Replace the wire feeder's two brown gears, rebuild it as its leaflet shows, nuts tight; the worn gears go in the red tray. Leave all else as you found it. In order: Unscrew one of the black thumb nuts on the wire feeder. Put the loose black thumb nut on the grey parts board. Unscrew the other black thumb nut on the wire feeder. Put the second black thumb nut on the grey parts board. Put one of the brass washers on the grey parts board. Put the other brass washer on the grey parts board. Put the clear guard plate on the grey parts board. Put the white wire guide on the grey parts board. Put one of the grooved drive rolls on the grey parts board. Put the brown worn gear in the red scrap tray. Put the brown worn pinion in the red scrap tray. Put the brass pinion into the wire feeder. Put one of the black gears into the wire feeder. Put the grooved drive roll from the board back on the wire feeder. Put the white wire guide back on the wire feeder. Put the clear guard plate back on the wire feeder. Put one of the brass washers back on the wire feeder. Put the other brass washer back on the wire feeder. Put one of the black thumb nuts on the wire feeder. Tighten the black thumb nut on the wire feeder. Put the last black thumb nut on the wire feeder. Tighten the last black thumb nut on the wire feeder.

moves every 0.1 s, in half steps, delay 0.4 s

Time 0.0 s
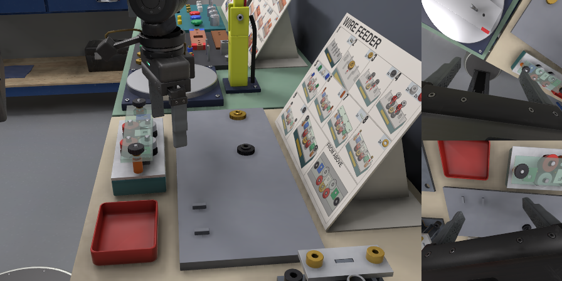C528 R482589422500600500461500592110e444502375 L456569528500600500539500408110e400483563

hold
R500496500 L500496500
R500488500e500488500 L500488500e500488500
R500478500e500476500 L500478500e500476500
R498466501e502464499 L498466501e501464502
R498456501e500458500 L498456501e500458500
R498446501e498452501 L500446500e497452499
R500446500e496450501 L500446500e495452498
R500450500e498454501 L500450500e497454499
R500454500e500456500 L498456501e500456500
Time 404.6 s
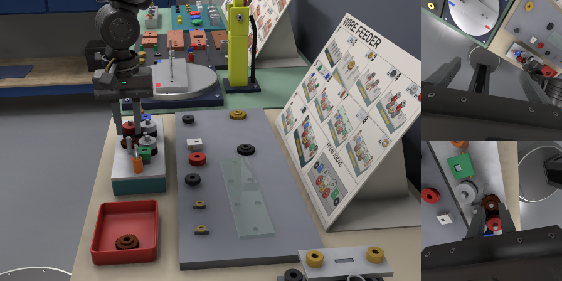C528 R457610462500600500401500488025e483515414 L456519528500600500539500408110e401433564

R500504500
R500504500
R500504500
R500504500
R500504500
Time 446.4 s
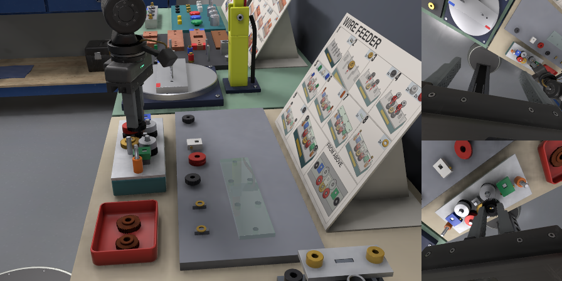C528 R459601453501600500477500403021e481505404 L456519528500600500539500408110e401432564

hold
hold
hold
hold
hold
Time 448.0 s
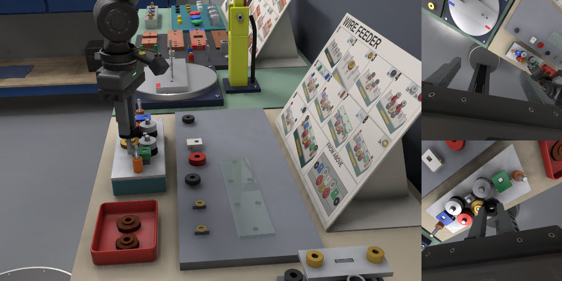C528 R458604452500600500478500403021e481507404 L456519528500600500539500408110e401432564

R500506500
R500506500
R500506500
R501506502
R501508502
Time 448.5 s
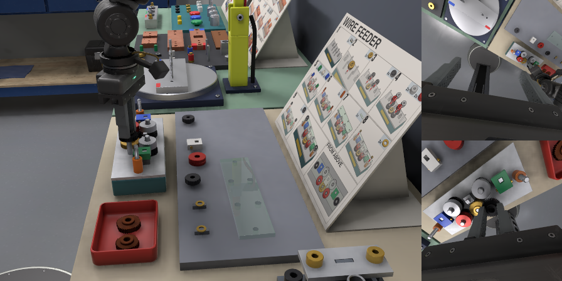C528 R458606452500600500478500403021e481508404 L456519528500600500539500408110e401432564

R500506500
R500506500
R500506500
R500508500
R501508502
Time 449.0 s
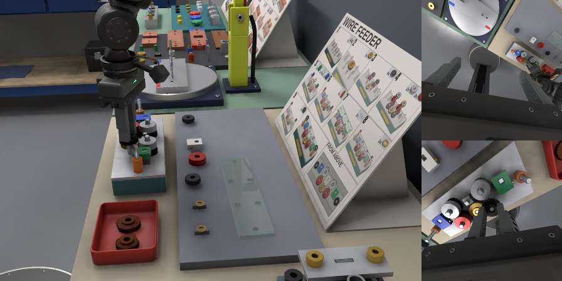C528 R458608452499600500478499403021e481510404 L456519528500600500539500408110e401432564

R501506502
R500506500
R500506500
R500506500
R500506500
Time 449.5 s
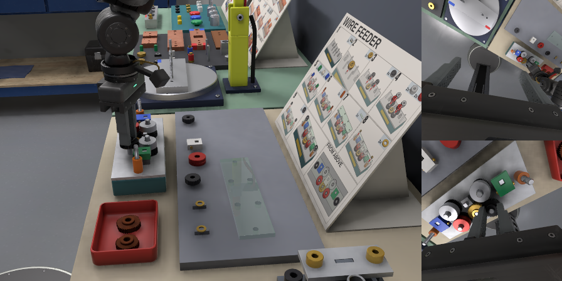C528 R458610452499600500478500403021e481511404 L456519528500600500539500408110e401432564

R500506500
R500506500
R500506500
R500508500
R500508500
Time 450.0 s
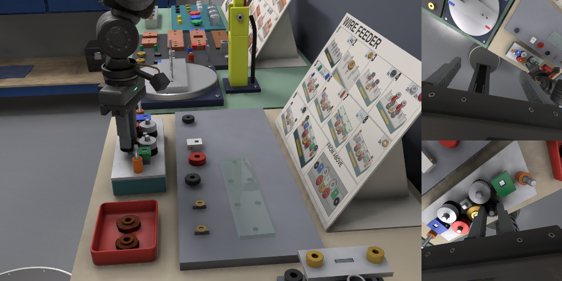C528 R458612452500600500478500403021e481513404 L456519528500600500539500408110e401432564

R500506500
R500506500
R500506500
R500506500
R500506500
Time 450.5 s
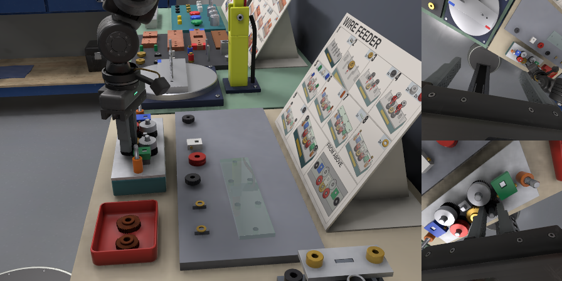C528 R458614452500600500478500403021e481514404 L456519528500600500539500408110e401432564

R500500500
hold
hold
hold
hold
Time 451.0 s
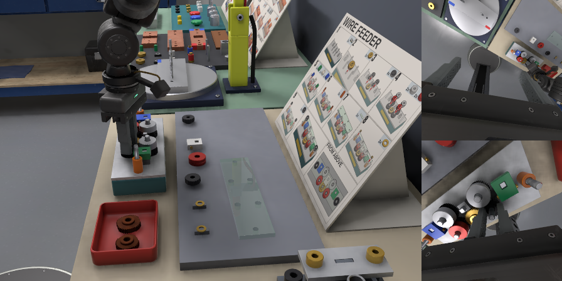C528 R458615452500600500478500403021e481515404 L456519528500600500539500408110e401432564

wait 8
R500500500500500500514
R500500500500500500505
hold
R501500504502500499495
R501500502500500500495
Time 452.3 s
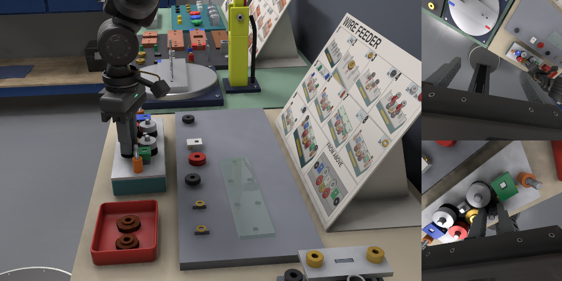C528 R458615452500600500478500403025e481515404 L456519528500600500539500408110e401432564

hold
hold
hold
hold
hold
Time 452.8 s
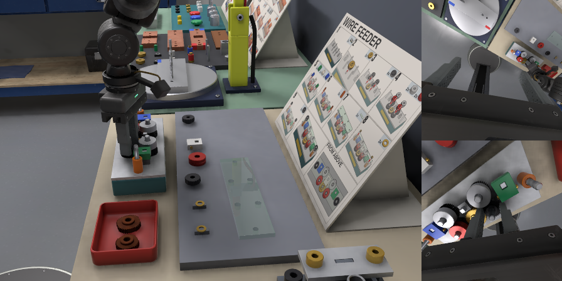C528 R458615453500600500478500403026e481515404 L456519528500600500539500408110e401432564

R498492501
R498480501
R500462500
R504450501500500500505
R520452503
R540464505
R555478506
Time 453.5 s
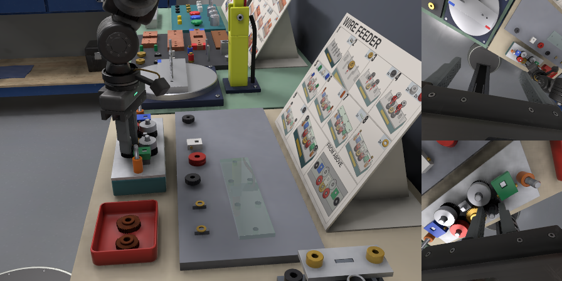C528 R458612452500600500478500403026e481512404 L456519528500600500539500408110e401432564

R561490506500500500505
R561502506
R561512506500500500505e501498502
R562518508
R563518509499500498504
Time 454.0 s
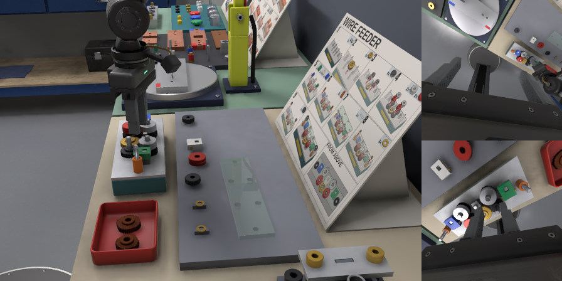C528 R467603453500600500478500403036e480505401 L456519528500600500539500408110e401432564

R562518508
R558522507
R544538505
R529552504
R513560502
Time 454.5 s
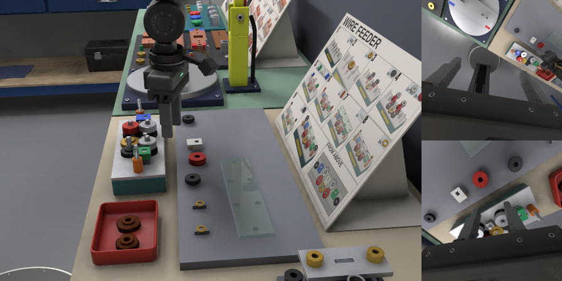C528 R483606455500600500478500403045e481506403 L456519528500600500539500408110e401433564

R504558501e501532515
R500544500
R500528500
R498514501
hold
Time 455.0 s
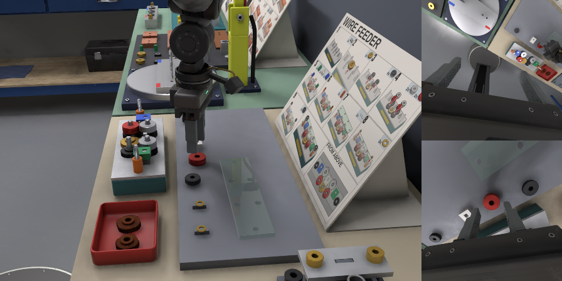C528 R491618456500600500478500403045e482514407 L456519528500600500539500408110e401433564

hold
hold
R500498500500500500495
hold
R500500500
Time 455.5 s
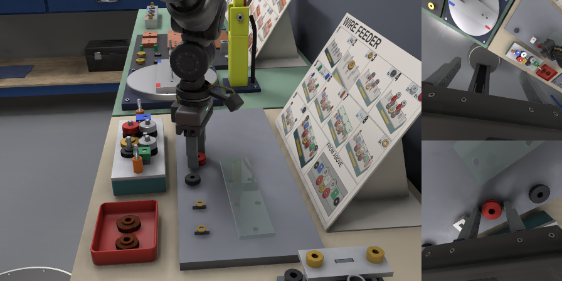C528 R491623456500600500478500403045e482516408 L456519528500600500539500408110e401432564

R500500500500500500495
R500500500500500500495
R500500500500500500495
hold
R500500500500500500495
hold
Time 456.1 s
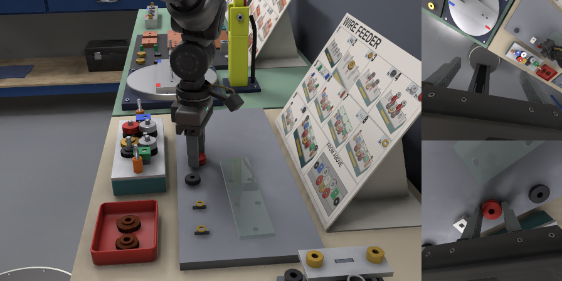C528 R491623456500600500478500403035e482516408 L456519528500600500539500408110e401432564

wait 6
R500492500
R498480501
R498462501
R494450500
R482444498
R470446498
R463448496
R458452496
